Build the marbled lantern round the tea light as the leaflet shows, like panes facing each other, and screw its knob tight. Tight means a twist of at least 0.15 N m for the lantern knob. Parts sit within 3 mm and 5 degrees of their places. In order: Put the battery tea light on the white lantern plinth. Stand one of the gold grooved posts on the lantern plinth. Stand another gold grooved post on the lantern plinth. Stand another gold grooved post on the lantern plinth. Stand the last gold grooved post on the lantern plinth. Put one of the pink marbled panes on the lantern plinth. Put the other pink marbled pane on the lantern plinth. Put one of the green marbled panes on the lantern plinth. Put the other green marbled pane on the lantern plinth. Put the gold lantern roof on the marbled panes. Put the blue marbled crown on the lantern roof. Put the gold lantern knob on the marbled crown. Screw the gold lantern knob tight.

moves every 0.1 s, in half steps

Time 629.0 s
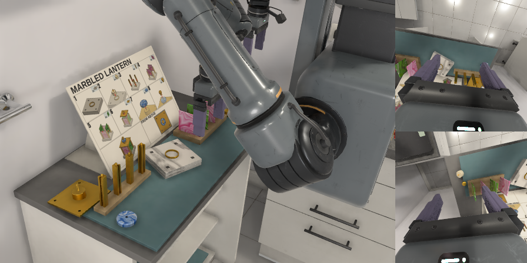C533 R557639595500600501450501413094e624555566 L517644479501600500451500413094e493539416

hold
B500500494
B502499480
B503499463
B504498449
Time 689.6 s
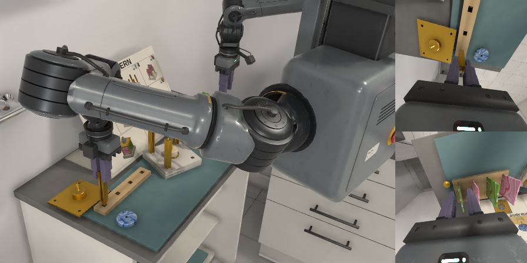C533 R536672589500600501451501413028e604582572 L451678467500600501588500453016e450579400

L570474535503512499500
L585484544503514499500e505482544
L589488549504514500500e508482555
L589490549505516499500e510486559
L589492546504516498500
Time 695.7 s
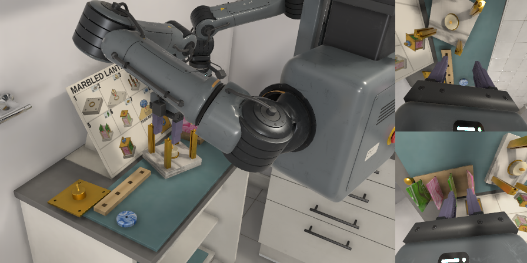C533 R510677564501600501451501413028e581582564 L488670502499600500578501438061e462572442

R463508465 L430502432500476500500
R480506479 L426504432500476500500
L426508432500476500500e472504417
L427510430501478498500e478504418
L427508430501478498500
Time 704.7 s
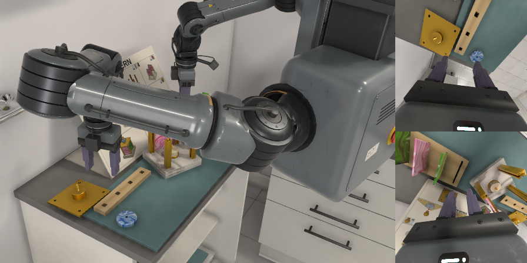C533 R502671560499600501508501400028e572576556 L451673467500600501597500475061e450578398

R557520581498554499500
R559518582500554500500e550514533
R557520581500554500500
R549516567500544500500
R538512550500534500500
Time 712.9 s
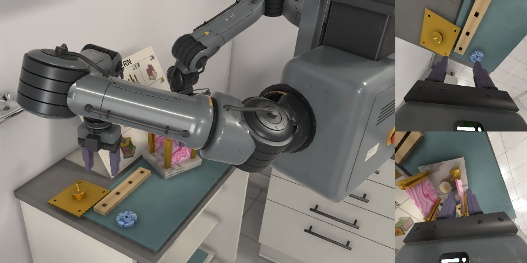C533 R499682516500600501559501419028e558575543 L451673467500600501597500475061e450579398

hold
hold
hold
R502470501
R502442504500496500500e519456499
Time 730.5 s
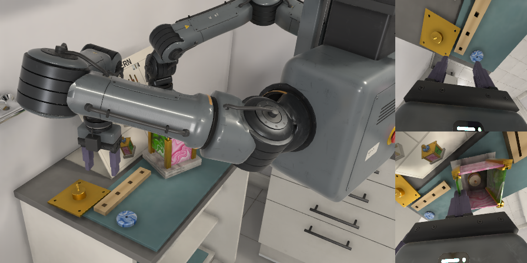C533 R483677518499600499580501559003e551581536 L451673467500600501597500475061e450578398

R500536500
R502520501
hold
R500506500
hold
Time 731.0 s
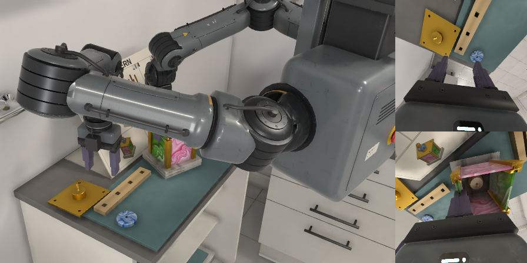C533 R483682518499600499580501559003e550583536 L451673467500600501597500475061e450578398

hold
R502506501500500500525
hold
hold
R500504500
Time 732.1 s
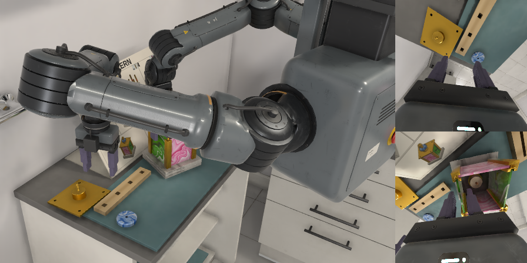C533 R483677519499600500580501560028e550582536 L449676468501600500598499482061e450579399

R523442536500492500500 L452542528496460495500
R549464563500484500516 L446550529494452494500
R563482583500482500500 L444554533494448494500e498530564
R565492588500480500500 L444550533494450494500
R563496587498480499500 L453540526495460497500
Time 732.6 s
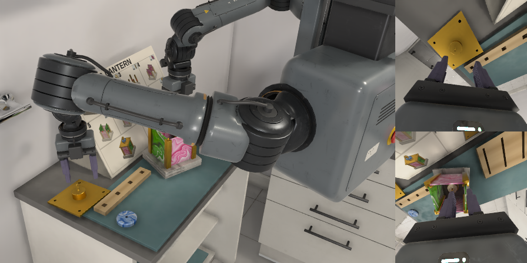C533 R497670538499600499570501571030e564572549 L434689477508600496596494527061e449587415

R564496585499480497500 L466530520497470498500
R566498586501478498500e561482538 L481516512498484499500
R566498591500480500500e563482534
R561500595500480500500e562498536
R556500595500480500500e560514537
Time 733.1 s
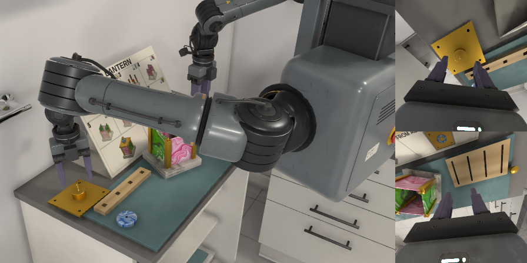C533 R515669564499600499554501584044e582569560 L430692479509600496593493537061e450591421

R558502591500480500500e560522537
R563502587500480500500e558516531
R565504584500480500500e557514526
R565504583501480498500e554518522
R566504586501480498500e548512516
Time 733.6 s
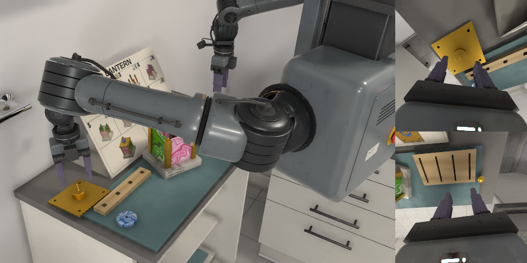C533 R533670588500600499537501593044e598574568 L430692479509600496593493537061e450591420

R562504584500480500500e543512513
R551508571500482500500e534520513 L500500500
R538512554500486500500
R520508530
hold
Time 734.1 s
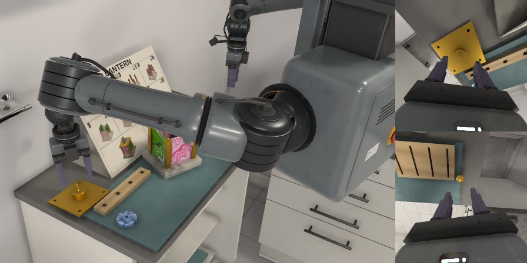C533 R543672602500600498526502597044e606578571 L430692479509600496593494537061e450591420

hold
hold
L501526498498500499500
L501552498498500496500
L504556498
R499500502 L503546499
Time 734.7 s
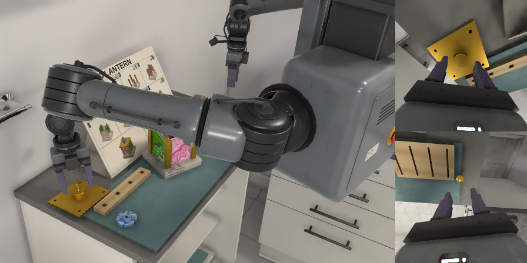C533 R543672602500600499526501597044e606578571 L431701479511599495593492537061e450596423

L500530500
L502516501
hold
hold
L500498500500500500460
L500500500500500500460
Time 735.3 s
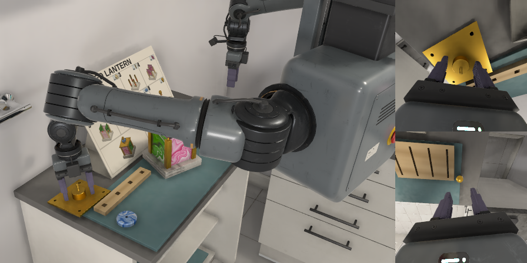C533 R543672602500600499526501597044e606578571 L431705479510599495593492537061e450598424

L500500500500500500460
hold
L500500500500500500460
L500500500500500500463
hold
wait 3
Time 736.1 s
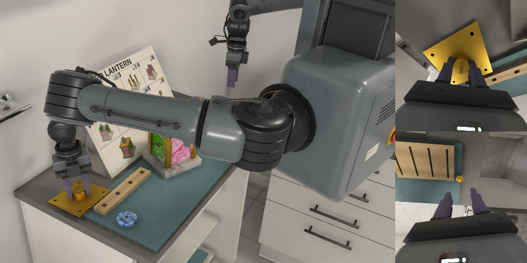C533 R543672602500600499526501597044e606578571 L431705479510599495593492537037e450598424

L502474501
L507444504
L516418512502502501500
L531406513502506501500
L552414518502508501500e504448489
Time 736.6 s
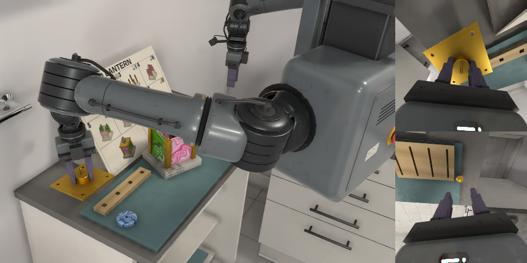C533 R543672602500600499526501597044e606578571 L435689481509599496593493535037e450590420

L569430524502510501500e506456497
L581448528502512501500e507468504
L584458530501512503500
L584466534502512504500
R500500500 L585470542503514502500
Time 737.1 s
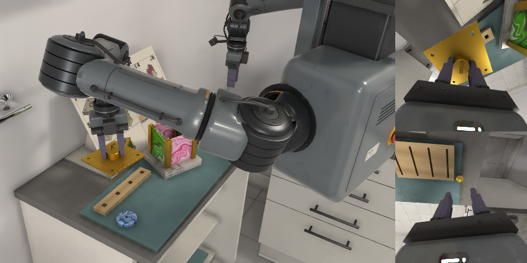C533 R543672602500600499526501597044e606578571 L457675488506600497597495525037e452581421

L581472549502514501500e520472549
L577470555503514502500e530458556
L568470562502514504500e533466563
L562472568502512504500e536480569
L559474578503512502500e540486571
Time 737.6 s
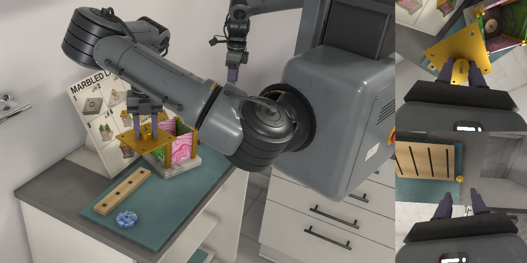C533 R543672602500600499526501597044e606578571 L477667504503600498599498511037e460573437

L556478579503514502500e546488573
L557486577502514504500
L556494571502512504500
L542514552502510501500
L523530529502506501500
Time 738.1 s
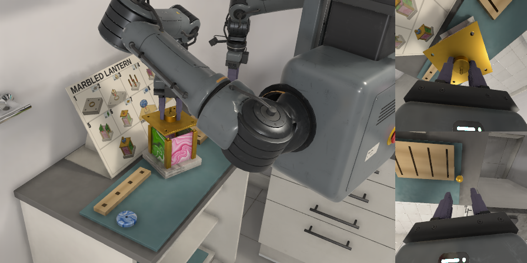C533 R543672602500600499526501597044e606578571 L492666524500600500600500499037e472573456

L509526512
L502512504
L497502501
hold
hold
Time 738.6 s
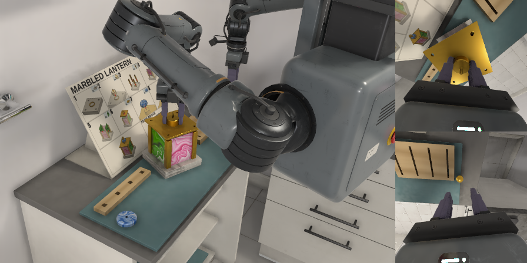C533 R543672602500600499526501597044e606578571 L493670525500600501600500499037e473575458

L500498500
hold
L501502503
L501504505
L501504505
L499504502
L498508499
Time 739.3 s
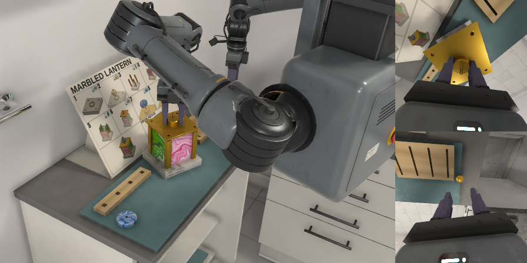C533 R543672602500600499526501597044e606578571 L494671526500600501600500499037e473576459

L498510499
L499510502
L499508502
hold
hold
L500508500502500501519
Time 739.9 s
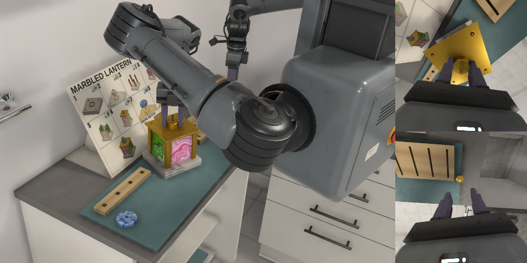C533 R543672602500600499526501597044e606578571 L493673526500600500600500499037e473577459

hold
hold
hold
hold
hold
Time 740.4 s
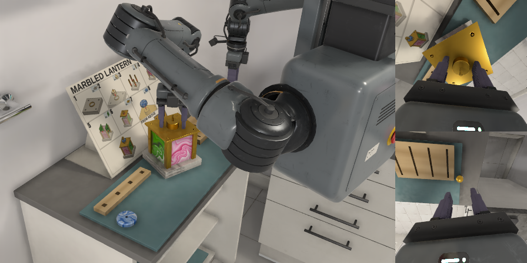C533 R543672602500600499526501597044e606578571 L493674526500600501600500499056e473578459

hold
hold
hold
L500470500
L500446496
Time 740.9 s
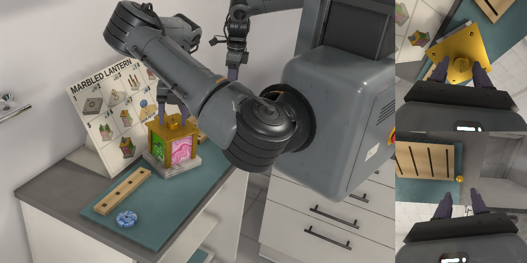C533 R543672602500600499526501597044e606578571 L493669526500600502600500499056e473576459

L492450474500498500500
L483472446498496499516
L472502424498494499500
L465528413500492500500
L462538406500492500500e450512423
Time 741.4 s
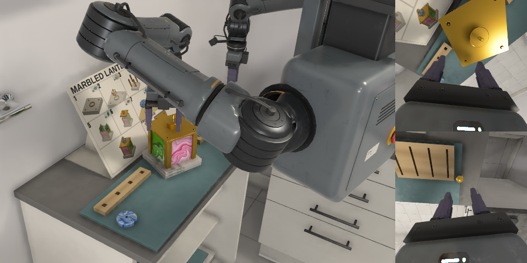C533 R543672602500600499526501597044e606578571 L486668508500600501600500504072e463573444

L463538405500492500500e457510422
L463536407498494499500
L464536410498494499500
L466538411500492500500
L467542412499492502500
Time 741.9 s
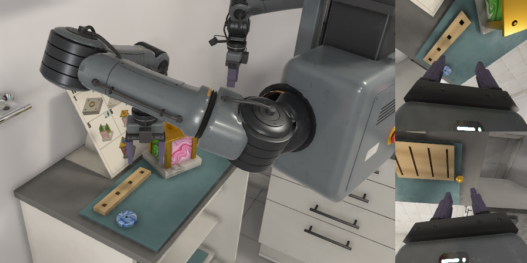C533 R543672602500600499526501597044e606578571 L476679482500600501599500511072e452578421

L469544413499494502500
L474548413500494500500
L473554415498492499500
L472556424498494499500e492546426
L479556444500496500500e495548444
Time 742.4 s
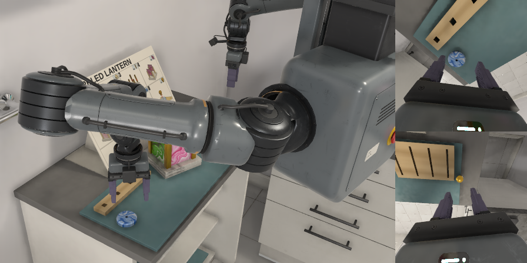C533 R543672602500600499526501597044e606578571 L469693460500600500599500517072e448588400

L489550464500496500500e498532471
L494528483e500514488
hold
L500500500
hold
L500502500
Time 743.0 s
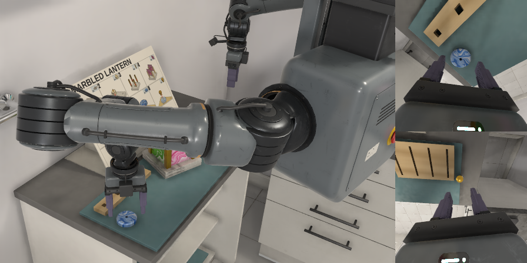C533 R543672602500600499526501597044e606578571 L468698457500600500598500518072e448593395

L499514502e498516499
L500526504e497530501
L501530503e498528503
L497526501
L497518501
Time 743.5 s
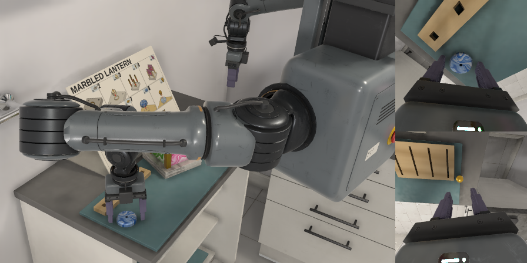C533 R543672602500600499526501597044e606578571 L467705457500600500598500518072e448598396

L500510500
hold
L500502500
L500500500502500501460
L500500500502500501460
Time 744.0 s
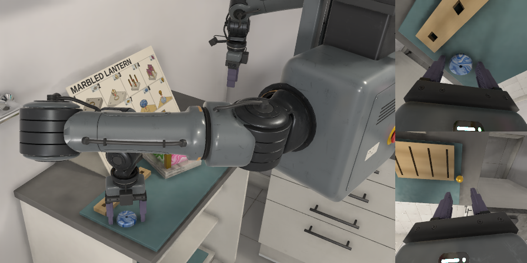C533 R543672602500600499526501597044e606578571 L467706457499600501598500518072e448599396

L500500500500500500460
hold
hold
L500500500500500500460
L500500500500500500490
L500500500500500500490
L500500500500500500490
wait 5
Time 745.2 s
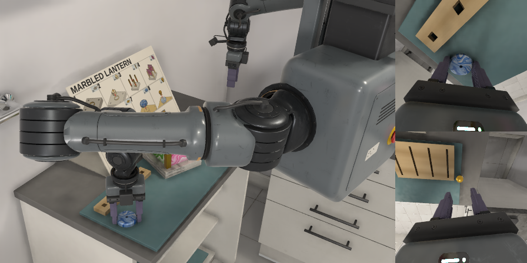C533 R543672602500600499526501597044e606578571 L467706457499600501598500518053e448599396

L501470505
L505438512
L510420527
L517414542
L523418560500502500500e504452553
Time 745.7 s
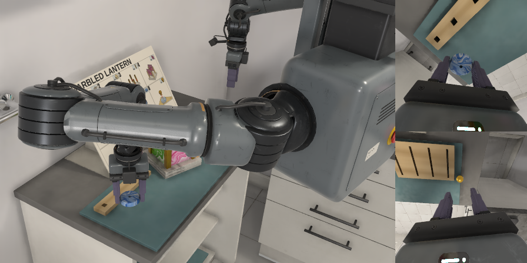C533 R543672602500600499526501597044e606578571 L470689463499600501598500518053e448592398

L527428569e511438573
L530438577498502499500e514438580
L529444581498504499500e518456582
L536454585500504500500e523464585
L541460588e534454589
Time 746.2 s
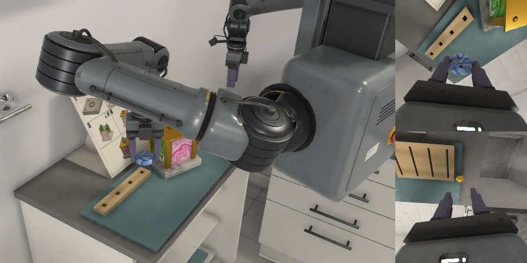C533 R543672602500600499526501597044e606578571 L478673485499600501599501516053e452578420

L538462591500502500500e540456587
L532462592500504500500e541470581
L532466592
L531468591502502501500
L528470592502502501500
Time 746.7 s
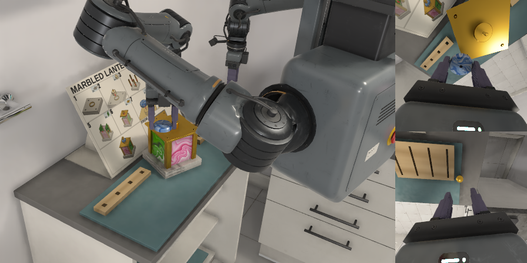C533 R543672602500600499526501597044e606578571 L488663510499600500599501513053e464570444

L527472589500502500500e559480571
L525486572500502500500e557478558
L518502552502502501500e541492542
L510510527
L503510506
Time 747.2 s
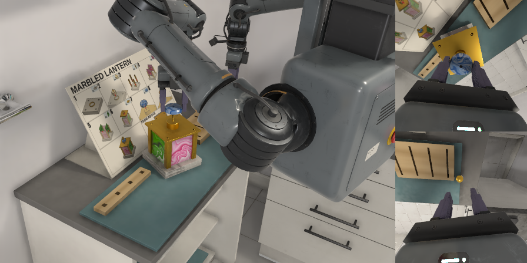C533 R543672602500600499526501597044e606578571 L493660527499600501599501512053e477567458

L500506500
L498502499
hold
hold
L502504497
L501506494
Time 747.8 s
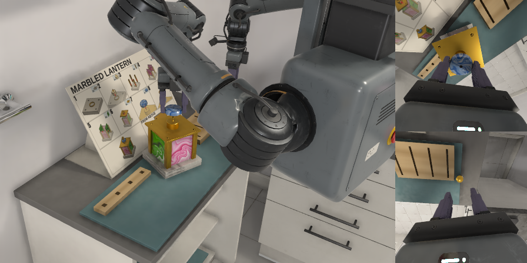C533 R543672602500600499526501597044e606578571 L493661527499600501599501512053e476568458

L500504496
hold
L500500500
hold
hold
L498500499503502499500
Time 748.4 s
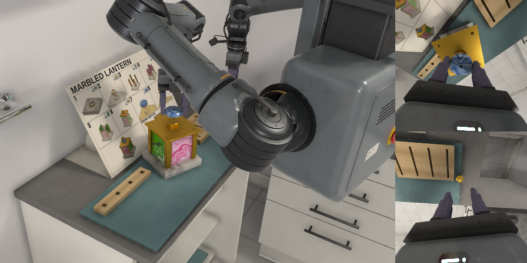C533 R543672602500600499526501597044e606578571 L494662526499600501599501511053e476568457

hold
L498500499500500500500
hold
hold
R500502500 L500504500
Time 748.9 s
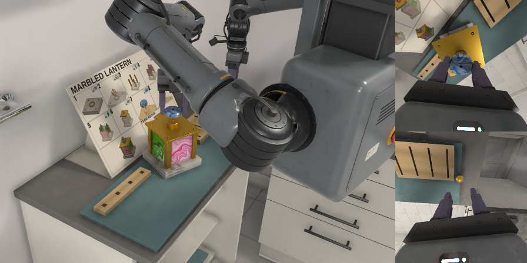C533 R543672602500600499526501597044e606578571 L493662526499600502599501511053e475568457

R500510500e500510500 L500510500e502508501
R500514500e500514500 L500514500e501514498
R501510498e500510500
L500500500
hold
